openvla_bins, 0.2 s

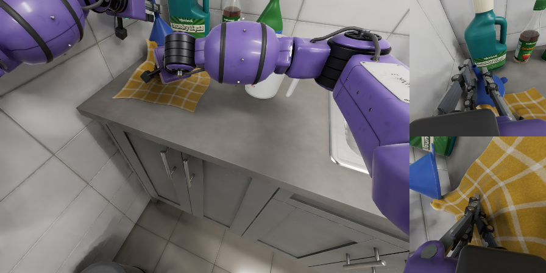R -134 -222 624, -33 -16 93, 26 93 25, 4. L -165 -412 577, 31 -44 85, 94 25 -21, 20. Camera 353, 0 -63 -77

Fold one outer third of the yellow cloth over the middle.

131 136 118 128 128 128 8 128 124 126 128 128 128 17
